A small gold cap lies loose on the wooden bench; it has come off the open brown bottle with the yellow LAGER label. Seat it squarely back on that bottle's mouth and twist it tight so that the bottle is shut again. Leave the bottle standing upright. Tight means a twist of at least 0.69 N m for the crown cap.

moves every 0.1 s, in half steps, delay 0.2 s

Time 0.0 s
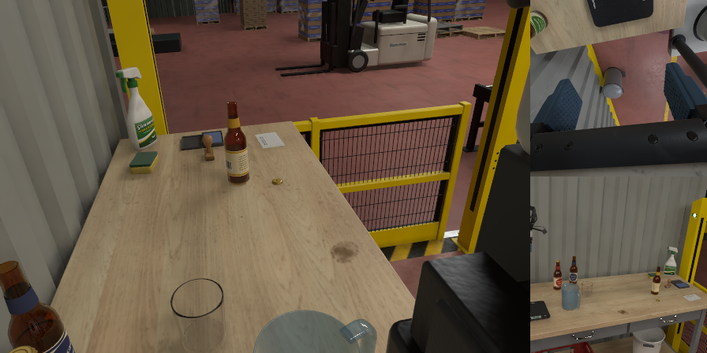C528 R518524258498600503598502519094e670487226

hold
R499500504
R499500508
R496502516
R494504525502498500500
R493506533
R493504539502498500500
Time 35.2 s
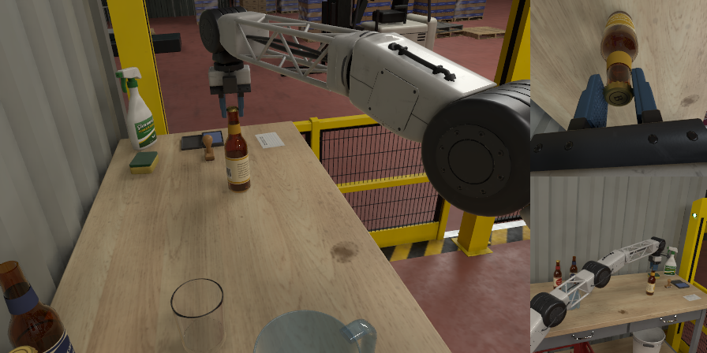C528 R475577480497600504600502510030e562545353

R500558502496510499500
R498558502496508499500
hold
R498558500496506499500
R498558500496508499500
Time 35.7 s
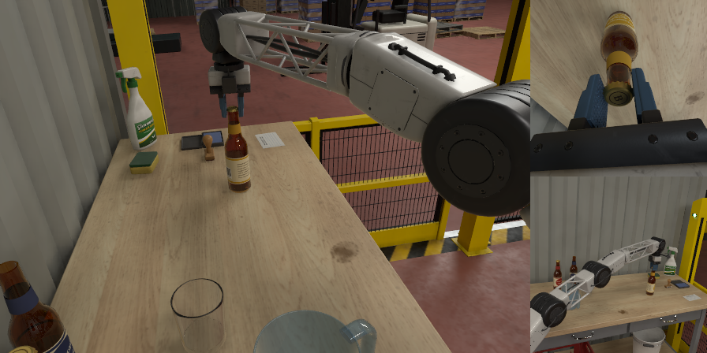C528 R475577480497600504600503505030e563545353

hold
R498558502496508497500
R498558502496512497500
R498558500498512500500
R498558500498514500500
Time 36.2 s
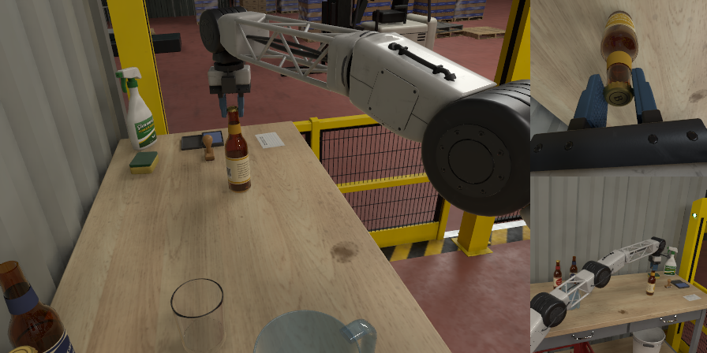C528 R475577480497600504600503500030e562545353

R498558502496512499500
R498558502496508499500
hold
R498560502498508500500
hold
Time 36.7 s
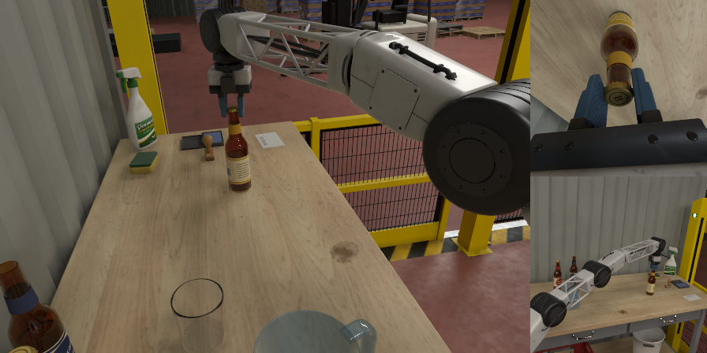C528 R475577480497600504600503495030e563544352

R496558501496508499500
R496558501496510499500
R498558502496512499500
hold
hold
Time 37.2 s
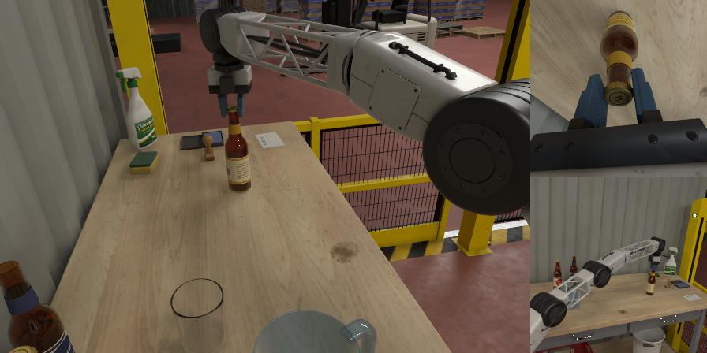C528 R475577480497600504599503489030e563544352

R498560502
hold
hold
hold
R498562502
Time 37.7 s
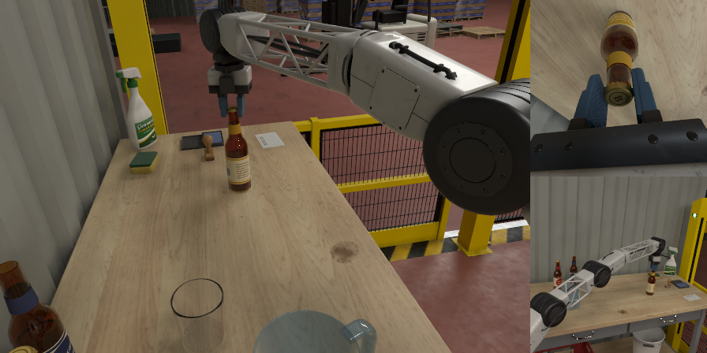C528 R475577480498600504599503489030e563544352

hold
R498564502
R498566502
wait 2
R498568502496504499500
R498568502496508499500
R498568502498512500500
R498568502498514500500
R498568502496516499500
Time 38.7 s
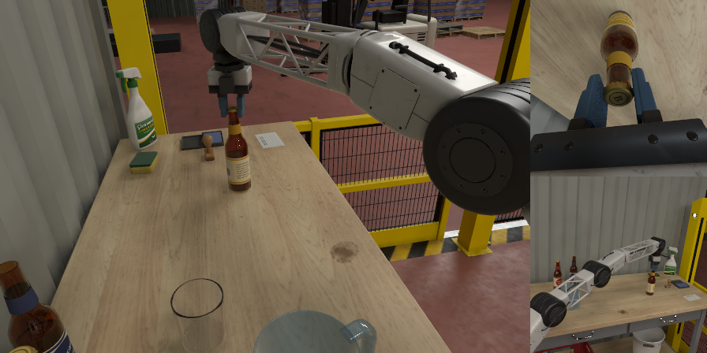C528 R475577480498600505599503487030e563544352

R498568502496516499500
R496566501496514499500
R496568501496512499500
R496568501496510499500
R496568501498508500500
